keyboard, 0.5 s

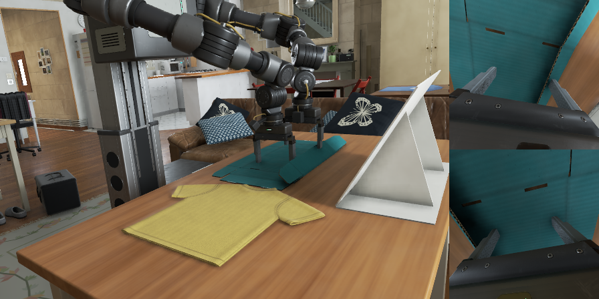R 134 324 1081, 0 100 0, -81 0 58, 110. L 242 292 1160, -2 100 2, 80 3 -60, 110. Base. Camera 338, -2 24 97, 100 8 0

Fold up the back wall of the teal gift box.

-
